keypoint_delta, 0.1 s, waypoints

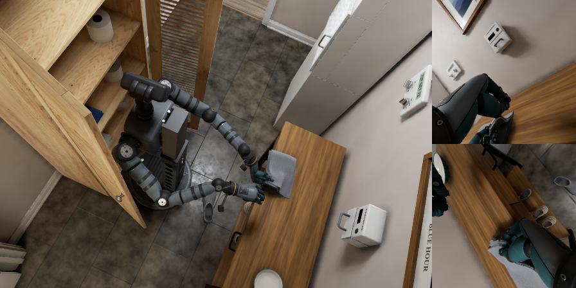R 484 1536 435, 92 5 -39, -23 88 -42, 2, tips 10 36 125, 20 53 126, 3 53 127, -13 48 122, -28 48 109. L 401 1454 316, 69 71 -14, -70 70 14, 0, tips 13 -40 124, 22 -49 125, 5 -50 125, -13 -51 122, -27 -53 109. Camera 2402, 12 92 38, 99 -13 0

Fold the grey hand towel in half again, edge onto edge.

R501483501503507512504497511t507520494i499490496m501492496r501497499 L500500500499499498499499499t500497499i501498500m499501500r500500500l499499500
